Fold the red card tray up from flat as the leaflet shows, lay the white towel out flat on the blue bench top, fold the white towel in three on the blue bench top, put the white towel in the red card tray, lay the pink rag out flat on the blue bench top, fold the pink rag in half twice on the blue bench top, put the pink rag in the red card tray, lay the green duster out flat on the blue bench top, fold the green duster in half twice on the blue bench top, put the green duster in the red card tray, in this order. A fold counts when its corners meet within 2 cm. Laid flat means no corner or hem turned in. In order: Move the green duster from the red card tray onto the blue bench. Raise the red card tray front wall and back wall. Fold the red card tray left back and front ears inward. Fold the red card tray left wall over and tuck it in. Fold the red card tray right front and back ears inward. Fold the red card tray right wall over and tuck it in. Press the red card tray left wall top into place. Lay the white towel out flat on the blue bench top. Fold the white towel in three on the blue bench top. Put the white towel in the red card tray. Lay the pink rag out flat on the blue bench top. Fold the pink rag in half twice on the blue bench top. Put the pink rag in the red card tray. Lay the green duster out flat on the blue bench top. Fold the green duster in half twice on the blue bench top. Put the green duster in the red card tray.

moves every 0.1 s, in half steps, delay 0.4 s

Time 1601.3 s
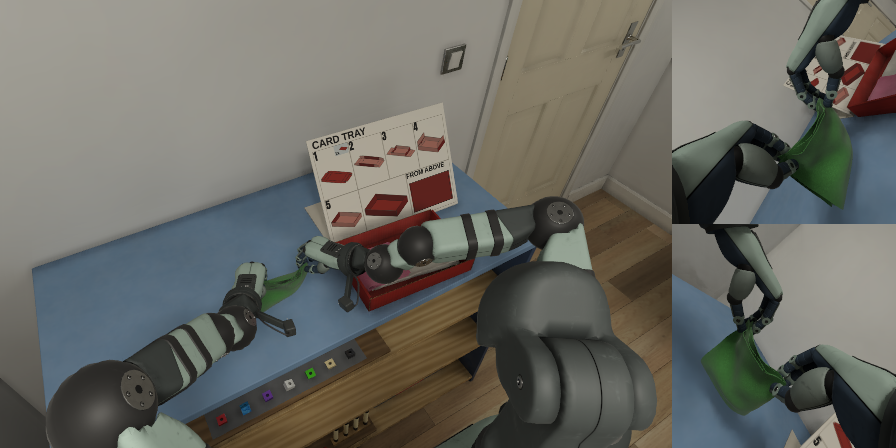C545 R486683397461588526426453548000t514537602i518550605m503548605r489544602e592632380 L464683385499589546503546411000t514464602i517452605m503452604r490457602e450605290

B507451497
B508447497
B509441497
B509438497
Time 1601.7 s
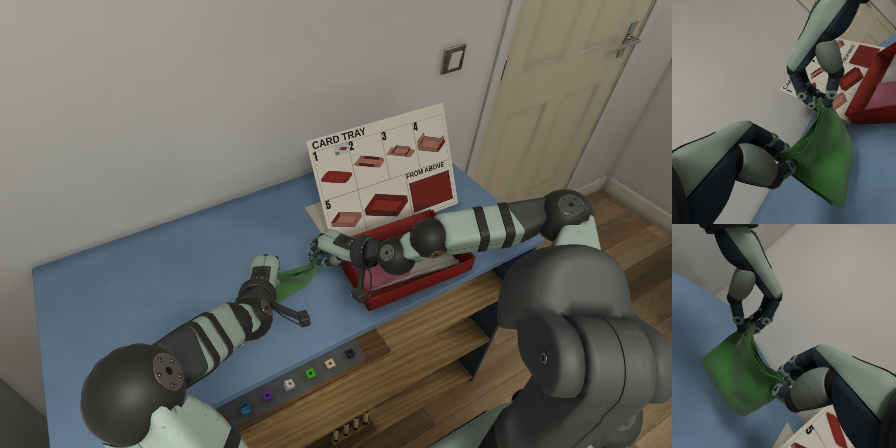C545 R496683405461588526426453548000t514537602i518550605m503548605r489544602e605632389 L474683393499589546502546411000t514464602i517452605m503452604r490457602e462605300

B510436496
B510435496
B509437496
B509439496
